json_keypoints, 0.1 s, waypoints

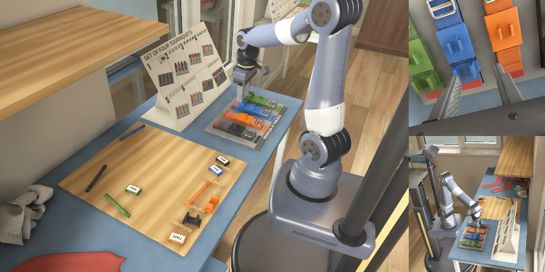R 368 -221 90, 1 -1 -100, 15 99 -1, 44. Base. Camera 138 769 698, 28 -73 -63, -93 -37 0
{"arm": {"points": [367.2, -220.0, 209.7, 363.0, -252.5, 89.9, 372.8, -189.0, 89.6]}, "base": [0.0, 0.0, 0.000]}

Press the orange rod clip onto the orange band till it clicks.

{"arm": {"points": [354.6, -107.1, 209.3, 349.4, -138.7, 89.2, 359.1, -75.3, 89.3]}, "base": [0.0, -0.4, 0.000]}
